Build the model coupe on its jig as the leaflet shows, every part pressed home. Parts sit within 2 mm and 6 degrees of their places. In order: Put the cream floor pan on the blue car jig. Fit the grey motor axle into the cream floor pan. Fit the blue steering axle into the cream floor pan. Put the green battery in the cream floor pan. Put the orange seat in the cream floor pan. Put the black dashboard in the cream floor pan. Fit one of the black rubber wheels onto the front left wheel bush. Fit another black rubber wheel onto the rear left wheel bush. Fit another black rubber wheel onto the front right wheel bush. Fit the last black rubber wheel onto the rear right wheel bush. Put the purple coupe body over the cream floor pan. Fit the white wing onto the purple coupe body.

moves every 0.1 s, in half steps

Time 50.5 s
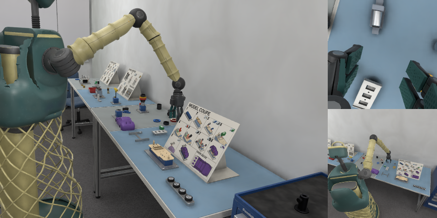C515 R529631684499600499559500419070e459477688

R516510523501486498500
R507504513
R501500504500498500500
R498498500
hold
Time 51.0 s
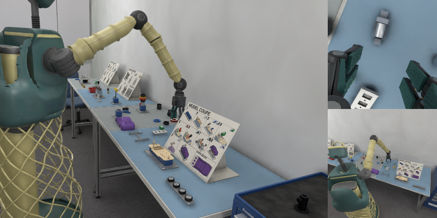C515 R532633688500600500564500424070e460479689

R500498498500502498512
R500500502500508500500
R499502506500516500500
R500502510500526500500
R500502510500534500500
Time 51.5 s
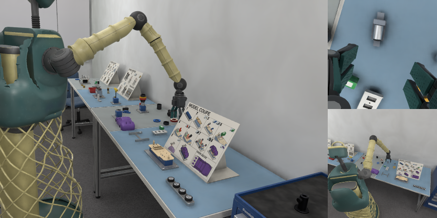C515 R532633689500600500554500416082e459480691

R501502512500536500500
R503504512500536500500
R503504512500536500500e486520530
R503502512500534498500
R501502512500534498500
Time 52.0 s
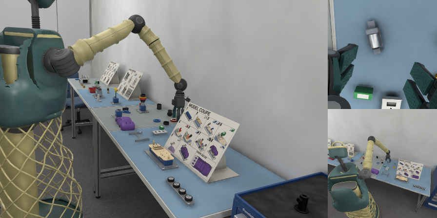C515 R533634692500600499523500403082e455485699

R501502512500536500500
R502504510500536500500
R503504512502536500500e487520526
R503504514502534500500
R503502514500534500500
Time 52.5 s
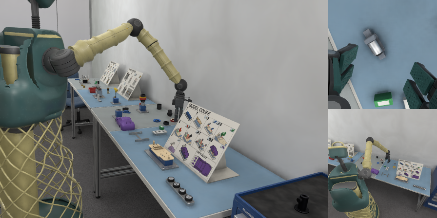C515 R534636695500600500488500401082e452490706

R501502514500536500500
R501504512500536500500
R503504512500534500500
R503504512500534500500
R503504512500536500500
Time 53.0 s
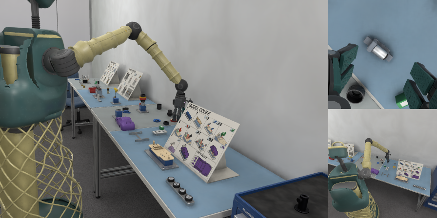C515 R535637698499600500455500411082e449495712

R503504514500536500500e487524522
R503504512500534500500
R501506512500534498500
R500512510500526498500
R499520506500518500500
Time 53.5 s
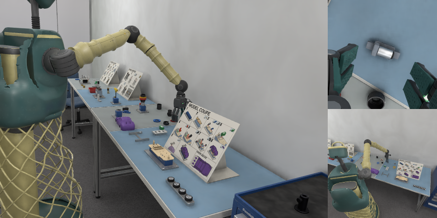C515 R536639702500600500429500429082e446501717

R499526502500510500500
R498526500
R500514500
hold
hold
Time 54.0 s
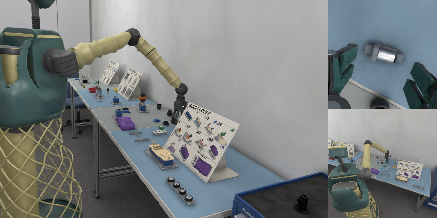C515 R536644702500600500426500432082e448505717

R498504500502500500494
R500512500e503510503
R502518500
R500520502
R500522500
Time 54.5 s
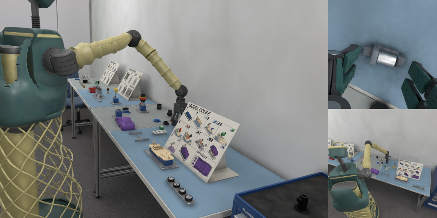C515 R536648702500600501426500432076e449508717

R500520500
R498516500500502500500
R498510500
hold
hold
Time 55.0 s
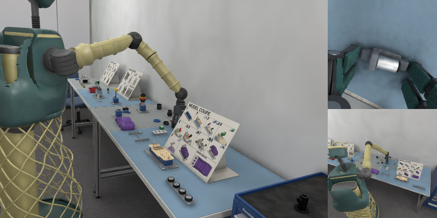C515 R536652702500600500426500433076e450510717

hold
hold
R498502500
R499504502498498500500
hold
hold
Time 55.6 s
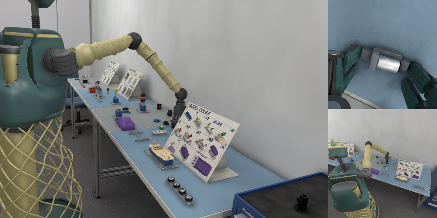C515 R536652702500600500426500432076e450511718

hold
R498498500500500500480
hold
hold
hold
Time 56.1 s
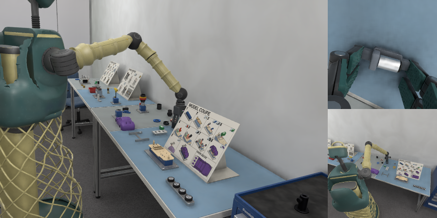C515 R536652702500600500426500432068e450511718

R500500498
hold
hold
hold
R498478500
R495454497
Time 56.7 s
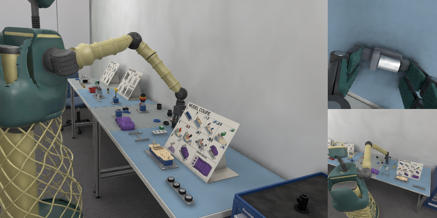C515 R536651702500600500426500432068e450510718

R492430492e477452499
R489420486
R484426475500502500500
R479442462500504500500e482450492
R471464445500506500500
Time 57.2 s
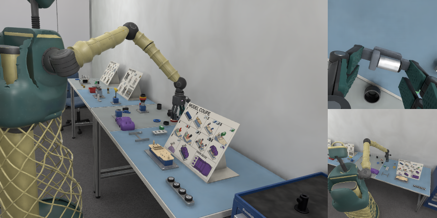C515 R532632696500600500425500434068e444495716

R462480435500508500500
R458490426498510500500e501466479
R457492424499510502500
R457492422500508502500e508468473
R455494420500508500500
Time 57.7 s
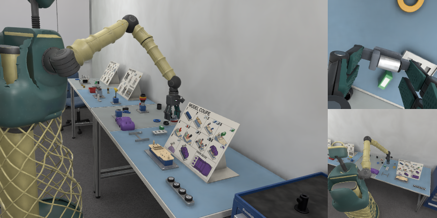C515 R522629678500600501420500439068e445484709

R455494422498510500500
R453492423499510502500
R451492421500508500500e512468462
R451492421500508500500
R453492423499510502500
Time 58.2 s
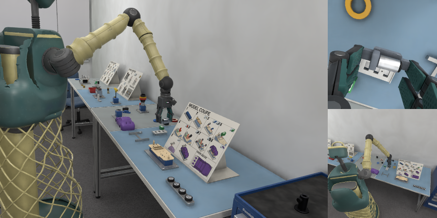C515 R508627654500600501415501447068e448474697

R457492424498510500500
R459496423498508500500e523476449
R463496420500508502500e525480447
R471496421500508500500
R479496419498506500500
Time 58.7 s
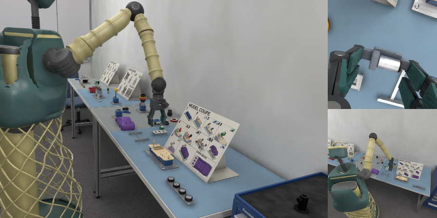C515 R497626632500600501411501454068e455466681

R491496416e534496445
R498500414
R502502413500500500500e539504438
R504504411
R504504411
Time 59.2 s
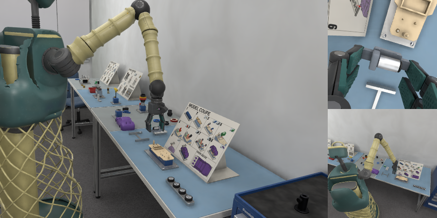C515 R497626608500600501410500455068e466466663

R505506415
R503516436
R503528458e530524460
R501536479
R499534496
